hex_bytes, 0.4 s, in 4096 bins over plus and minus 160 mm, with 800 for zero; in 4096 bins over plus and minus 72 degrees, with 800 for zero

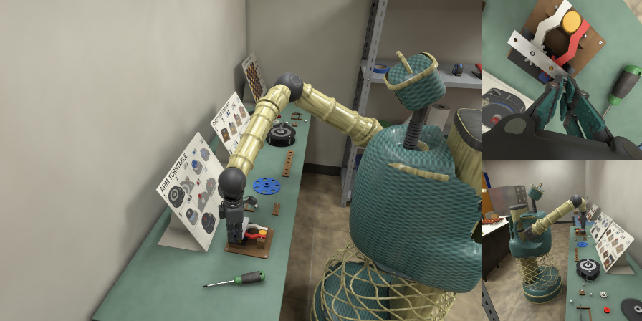R -38 808 795, 0 100 1, 15 1 -99, 8. Base. Camera 885, -1 53 84, 100 2 0

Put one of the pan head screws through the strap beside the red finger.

80680B800800800800CC2800800800
